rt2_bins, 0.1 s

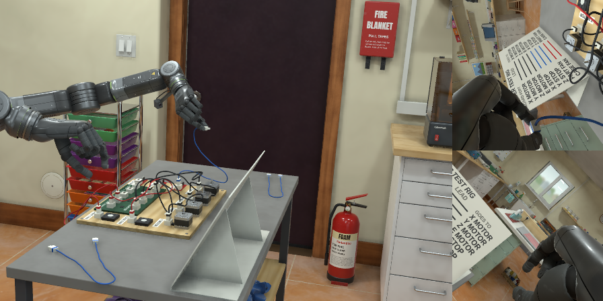R 596 -354 1150, 55 0 -84, 81 25 53, 10, tips 15 29 124, 15 65 125, 6 43 74, -10 40 66, -21 39 59. L 721 300 1109, 78 -15 -61, 19 98 0, 3, tips 16 -33 124, 16 -59 126, 7 -44 68, -10 -41 60, -21 -40 55. Base. Camera 961 -1482 1498, -9 96 -25, 99 11 5

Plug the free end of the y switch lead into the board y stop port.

0 128 128 128 128 128 128 227 128 128 128 128 128 128 128 128 128 128 128 128 128 128 128 120 137 141 132 127 124 255 128 128 128 128 128 128 128 128 128 128 128 128 128 128 128 128 128 128
